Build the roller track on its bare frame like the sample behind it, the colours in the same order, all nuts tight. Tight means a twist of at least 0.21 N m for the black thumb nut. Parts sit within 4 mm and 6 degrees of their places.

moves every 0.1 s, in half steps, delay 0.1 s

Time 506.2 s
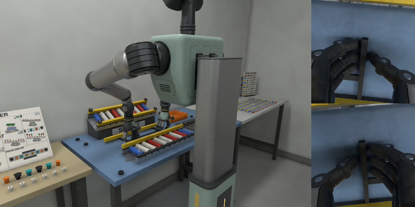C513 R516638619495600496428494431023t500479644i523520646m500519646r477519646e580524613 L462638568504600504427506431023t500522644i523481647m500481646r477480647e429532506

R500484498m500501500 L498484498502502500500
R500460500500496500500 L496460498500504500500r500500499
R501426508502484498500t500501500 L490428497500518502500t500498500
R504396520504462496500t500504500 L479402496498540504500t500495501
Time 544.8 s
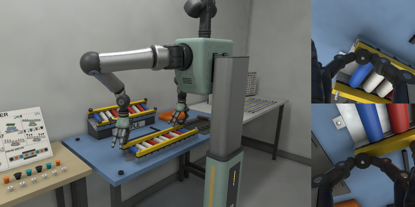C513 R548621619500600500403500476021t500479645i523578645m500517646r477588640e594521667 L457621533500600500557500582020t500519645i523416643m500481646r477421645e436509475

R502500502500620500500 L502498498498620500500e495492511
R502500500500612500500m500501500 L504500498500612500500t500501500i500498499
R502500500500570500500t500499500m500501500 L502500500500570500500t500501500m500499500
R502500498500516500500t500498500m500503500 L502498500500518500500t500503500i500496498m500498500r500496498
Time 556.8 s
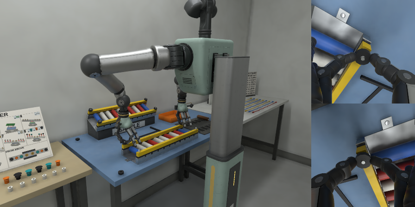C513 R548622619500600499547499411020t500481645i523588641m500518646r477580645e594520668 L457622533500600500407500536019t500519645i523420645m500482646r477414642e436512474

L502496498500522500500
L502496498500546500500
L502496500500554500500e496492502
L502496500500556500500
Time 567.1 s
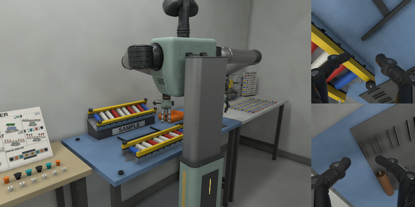C513 R636613664500600500405500468040t500470645i523602630m500528647r477598633e661506603 L521614614500600500507500600040t500530645i523397629m500472646r477397629e463512583

hold
hold
hold
Rr500504496
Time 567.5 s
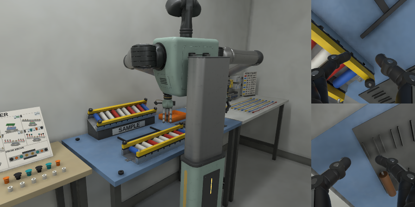C513 R636613664500600500405500468040t500470645i523602630m500528647r477598633e661506603 L521614614500600500507500600040t500530645i523397629m500472646r477397629e462512582

hold
hold
hold
L478498486500494500500t500499500m500501500
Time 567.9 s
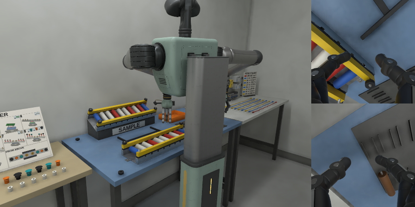C513 R637614664500600500405500468040t500470645i523602630m500528647r477597634e661506603 L521614614500600500507500600040t500530645i523397629m500472646r477397629e462512582

Rr500504496 L453496473500488500500t500495499i500501501m500507499r500502502
L423498456500480500500t500499500i500500499m500501500r500501500
L399500441500472500500t500495499i500501501m500507498r500502501
L386500432500468500500t500501501i500499499m500498501r500499499
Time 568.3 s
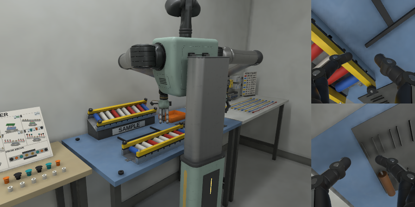C513 R636613664500600500405500468040t500470645i523602630m500528647r477597634e661506603 L509614607499600500495500600035t500528644i523399630m500475646r477399631e446512576

Rr500504497 L384500432500468500500i500497497r500496496
L382498432500468500500i500498498r500496496
L382498432500468500500t500501500i500498498r500496496e403488418
Rr500504496 L382498432500468500500m500499500r500498498
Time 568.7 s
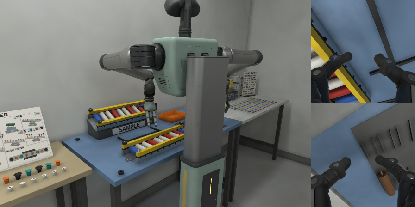C513 R636613664500600500405500468040t500470645i523602630m500528647r477599633e661506603 L484614593500600500471500596036t500528645i523399631m500474647r477401632e423511559

L380498431500468500500i500497497
Rr500504497 L384498430500468500500
L384500430500468500500
L384502432498468500500e445486381
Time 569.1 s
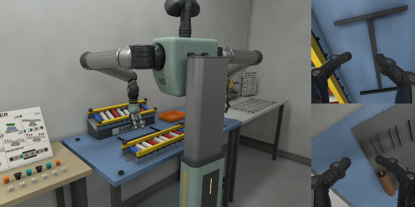C513 R636613664500600500405500468040t500470645i523602630m500528647r477600631e661506603 L459614578500600501449499586037t500528645i523399631m500473647r477401633e405510534

L386502436498468500500r500497498e455484380
L386502436500468500500e469488381
L384504434500468500500r500496496
L384500436500470500500
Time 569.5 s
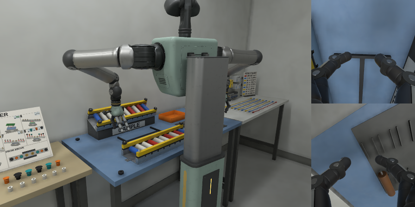C513 R636613664500600500405500468040t500470645i523602630m500528647r477603629e661506603 L434614564500600500430500571037t500528645i523399631m500473647r477399631e398507507

L382498436500468500500
L386498450500470500500r500499499
L388498472500474502500
L397500515500484502500e498492514
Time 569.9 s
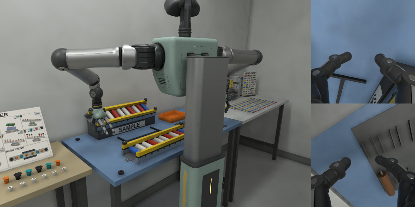C513 R636613663500600500405500468040t500470645i523602630m500528647r477603629e661506603 L410614552501600501416500553037t500528645i523399631m500473647r477397629e398506488

L406500559498492500500
L411496590
L416500596500500502500
L418522593
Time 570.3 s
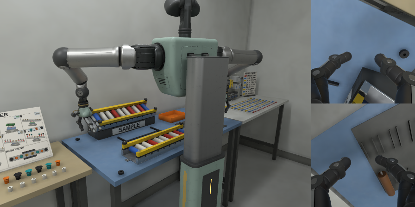C513 R636613664500600500405500468040t500470645i523602630m500528647r477603629e661506604 L389614565501600500413501549037t500528645i523399631m500473647r477397629e398506505

L419548585e524528626
L433556568
L453546547
L476528523
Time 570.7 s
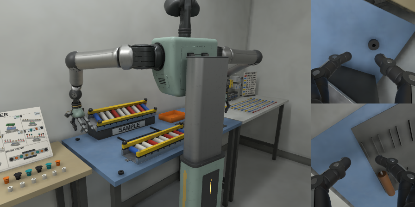C513 R636613664500600500405500468040t500470645i523602630m500528647r477603629e661506603 L373624582501600500413501549037t500528645i523399631m500473647r477397629e403513528

hold
hold
hold
L498510496
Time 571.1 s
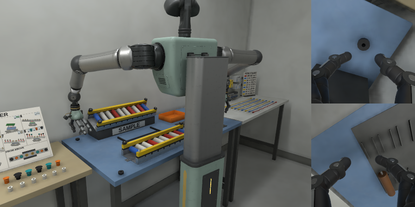C513 R637613664500600500405500468040t500470645i523602630m500528647r477603629e661506603 L371626584500600500413500549037t500528645i523399631m500473647r477397629e404514529

L496524496
L498540496
L499548494t500499500i500498498m500502500
L500542496t500495500m500505500
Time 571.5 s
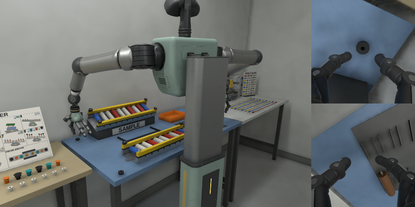C513 R636613664500600500405500468040t500470645i523602630m500528647r477603629e661506603 L371631584500600500413500549037t500528645i523399631m500473647r477397629e405518531

L500530496
L502516496t500495500m500505500
L502504498t500495500m500505500
Lt500495500m500505500
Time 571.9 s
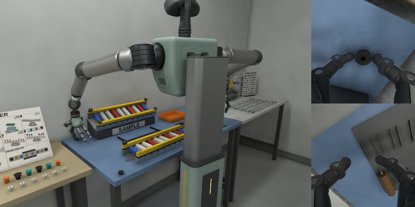C513 R636613664500600500405500468040t500470645i523602630m500528647r477603629e661506603 L371638584500600500413500549028t500524645i523400632m500478647r477397629e407523533

Lt500495500m500505500
Lt500496499i500498498m500507498r500501501
Lt500492497i500501501m500514494r500505504
Lt500488495i500504503m500520491r500506505
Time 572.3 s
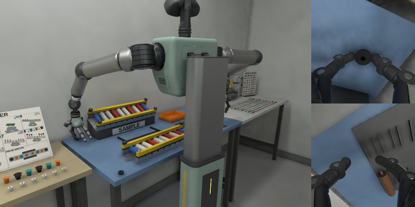C513 R636613664500600500405500468040t500470645i523602630m500528647r477603629e661506603 L371638584500600500413500549024t500522645i523401632m500480647r477398629e407523533

Li500506505m500519492r500506505
R500498496500498500500 L500496498t500487495i500507505m500519493r500506505
R507498487500484500500 L502476496500498500500i500507505r500506505
R515498474500464500500 L505452491500496500500r500507505
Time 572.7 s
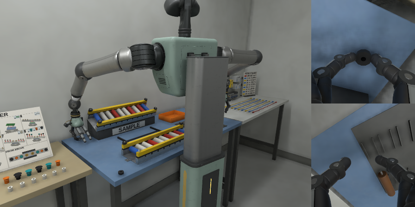C513 R636613664500600500406500466040t500470645i523602630m500528647r477603629e661506603 L371638584500600500413500549021t500521644i523407637m500482646r477405635e407522533

R527500453500436500500 L514430482500484500500i500506504r500507504
R535500436500412500500e520490447 L525420469500472500500t500488496r500507504
R540500427500400500500e522488439 L532424462502466500500i500504502r500507504
R537502432500402500500e518484446 L534442458500464498500r500507504
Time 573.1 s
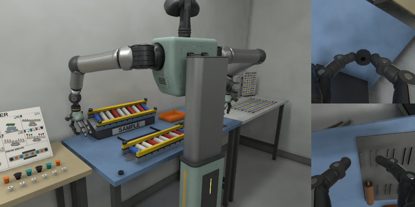C513 R643614653500600500436500423040t500470645i523602630m500528647r477603629e666503592 L375623580499600500406499535021t500521644i523413641m500482646r477413640e400511519

R528502447500424500500 L534462460500462498500i500502501r500507504
R519500468500450500500 L532474464500462498500i500503502r500506503
R508498485500474500500 L532484464500462498500e493488456
L532490462500462498500
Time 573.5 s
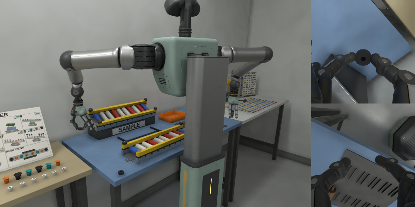C513 R649614644500600500480500402040t500470645i523602630m500528647r477603629e667501585 L382615572499600501400499508021t500521644i523416643m500482646r477420644e398508507

L534496458500462498500
L533498456500462498500i500499499r500501500
L536500458500462500500
L536500462500462500500
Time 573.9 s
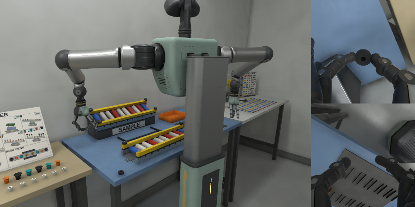C513 R649614644500600500482500402040t500470645i523602630m500528647r477603629e667501585 L389614564500600501402500479021t500521644i523418644m500482646r477422645e398508497

L536500462500462498500i500502501
L536500460500462498500
L536502458498462498500
L540500459500462498500
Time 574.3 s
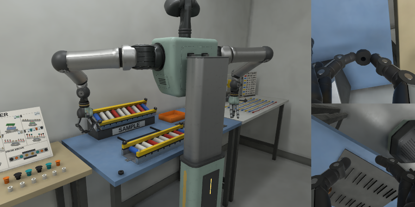C513 R649614644500600500482500402040t500470645i523602630m500528647r477603629e667501585 L397614556500600500412500452021t500521644i523418644m500482646r477422645e398509489

L550498464500462500500
L565498469500464500500
L585498487500476500500e498498504
L603500505500488500500e495502531
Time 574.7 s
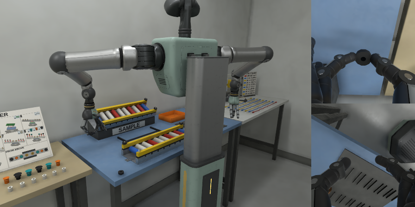C513 R649614644500600500482500402040t500470645i523602630m500528647r477603629e667501585 L409614549500600500428500430021t500521644i523419644m500482646r477422645e399510485

L609500518
L603500519
L578500514500500498500
L551498508500494498500
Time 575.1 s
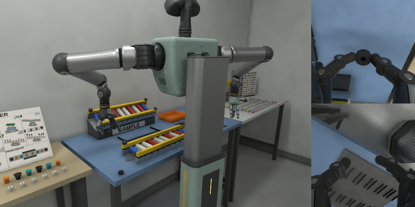C513 R649614644500600500482500402040t500470645i523602630m500528647r477603629e667500585 L432614553500600500430500428021t500521644i523419644m500482646r477422645e398513496

L525498503500462498500
L508498499500428500500
L500500496500412500500e500500502
L500500498500410500500
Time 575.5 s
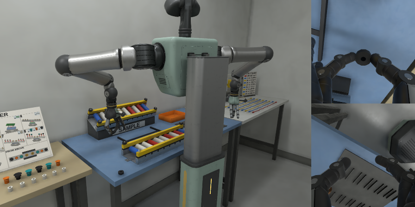C513 R649614644500600500482500402040t500470645i523602630m500528647r477603629e667500585 L437614554500600500460500408021t500521644i523419644m500482646r477422645e398514499

L500498498500408500500
L500498496500410500500
L498498496500410500500
L500498496500416500500e500502498
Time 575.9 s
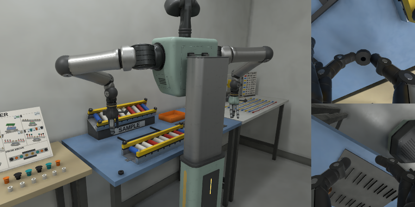C513 R649614644500600500482500402040t500470645i523602630m500528647r477603629e667500585 L436614554500600500526500404021t500521644i523419644m500482646r477422645e398515498

L500498498502446500500
L500500498502480500500
hold
L500498498500500500500
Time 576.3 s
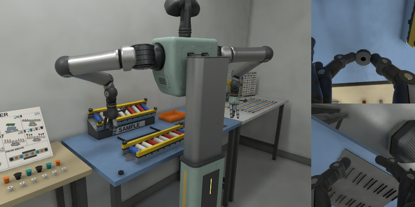C513 R649614644500600500482500402040t500470645i523602630m500528647r477603629e667500585 L436614554500600500556500417021t500521644i523419644m500482646r477422645e399515498

hold
hold
hold
B496504505
B490512513
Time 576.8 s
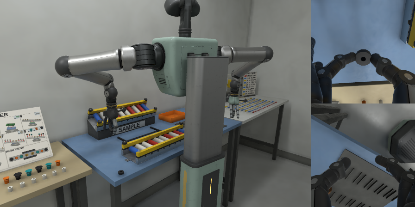C513 R649614644500600500482500402040t500470645i523602630m500528647r477603629e667500585 L436614554500600500556500417021t500521644i523419644m500482646r477422645e398515496

B482520523
B475527531
R497492488 B468533539
B462539546
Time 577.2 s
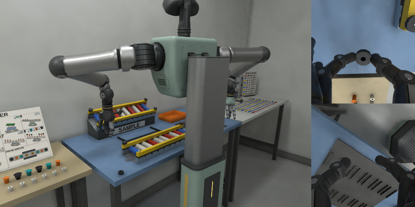C513 R636614639500600500489500401040t500470645i523602630m500528647r477603629e657500581 L431614534500600500562500422021t500521644i523419644m500482646r477422645e398515468

B458542551
B455545555
B453548558
B453548558
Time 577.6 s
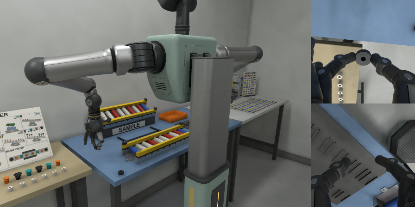C513 R611615626500600500505500400040t500470645i523602630m500528647r477603629e641500572 L425614490500600500574500432021t500521644i523419644m500482646r477422645e403515419

B454547556
B456545554
B459541550
B464536544
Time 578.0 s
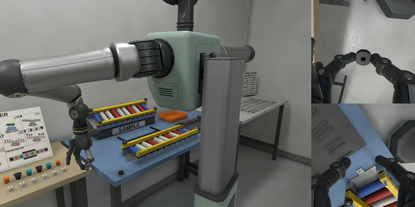C513 R587614608500600500521500402040t500470645i523602630m500528647r477603629e626500560 L426614442500600501584500446021t500521644i523419644m500482646r477422645e415515371

B470531537
B478524528
L500500504 B485516519
B493508510
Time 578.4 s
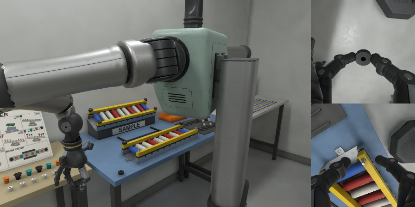C513 R574614594500600500531500405040t500470645i523602630m500528647r477603629e618500553 L431614414500600501589500454021t500521644i523419644m500482646r477422645e426515346

hold
L501498506498500500500
hold
hold
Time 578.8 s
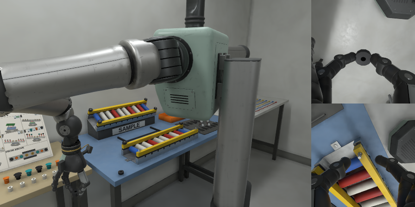C513 R573615595500600500532500405040t500470645i523602630m500528647r477603629e618500553 L431614412500600500589500455021t500521644i523419644m500482646r477422645e426515345

hold
hold
hold
hold
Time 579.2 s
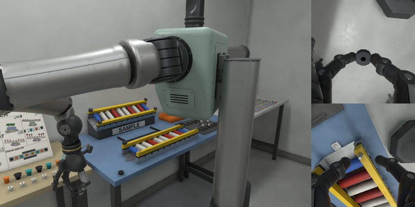C513 R573614594500600500532500405040t500470645i523602630m500528647r477603629e618500553 L432614412500600500589500455021t500521644i523419644m500482646r477422645e426515344

R498500498500498500500t500501500
R486498483500488500500m500499500
R470496467500476500500
R446496444500456500500
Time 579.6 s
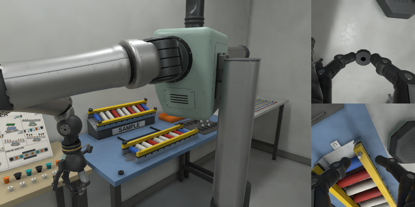C513 R571614592500600500538500408039t500471645i523602630m500527647r477603629e617500553 L432614412500600500589500455021t500521644i523419644m500482646r477422645e426515345

R423498424500440500500e484506518
R412500415500430500500
R410500415500428500500
R410500411500428500500
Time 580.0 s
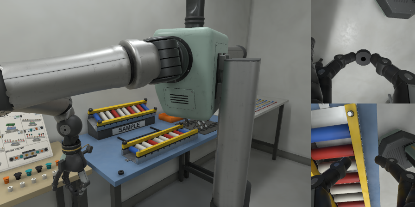C513 R554614576500600500575500434038t500471645i523602630m500527647r477603629e611501559 L432614412500600500589500455021t500521644i523419644m500482646r477422645e426515345

R410500411500430500500
R412498409500428500500
R412496409498428502500
R412498409498428500500
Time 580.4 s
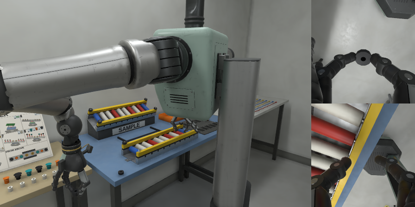C513 R535614557500600500598500482038t500471645i523602630m500527647r477603629e595506570 L432614412500600500589500455021t500521644i523419644m500482646r477422645e426515345

R412498409500428500500
R412498411500428500500e358534544
R412496409500428500500e343528533
R410494413500428500500e335528514
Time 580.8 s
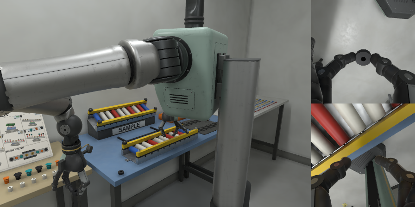C513 R516614538500600500593500536038t500471645i523602630m500527647r477603629e564513579 L432614412500600500589500455021t500521644i523419644m500482646r477422645e426515345

R410496411500428500500e333522500
R410498409500430500500e325506483
R410498409500428500500e319480463
R410498411500428500500e335480448
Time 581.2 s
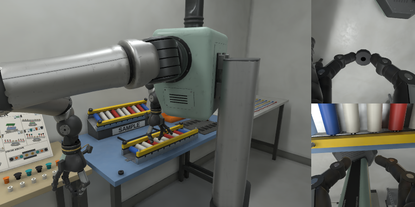C513 R496614518500600500562500579038t500471645i523602630m500527647r477603629e526514574 L432614412500600500589500455021t500521644i523419644m500482646r477422645e426515344

R410500413500428500500e361494439
R412500413498430500500e380500429
R410506413498428502500
R410532413498428502500
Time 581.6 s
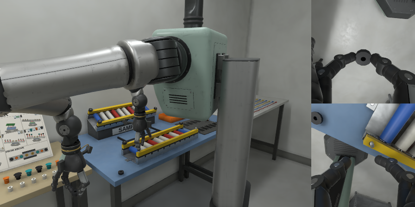C513 R476614499501600500512500599038t500471645i523602630m500527647r477603629e498514558 L431614412500600500589500455021t500521644i523419644m500482646r477422645e426515344

R418560416500434500500
R437562436500448502500
R462544462498466502500
R484522486498484502500
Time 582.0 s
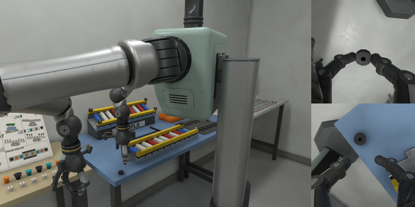C513 R460625483501600500468500595038t500471645i523602630m500527647r477603629e485520542 L431614411500600500589500455021t500521644i523419644m500482646r477422645e426515344

hold
hold
hold
hold
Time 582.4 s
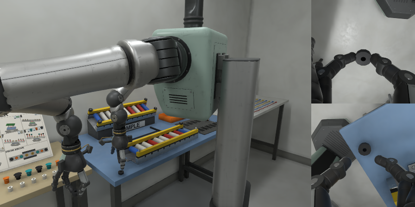C513 R459627482500600500464500593038t500471645i523602630m500527647r477603629e485521542 L432614412500600500589500455021t500521644i523419644m500482646r477422645e426515344

hold
hold
hold
R502500504
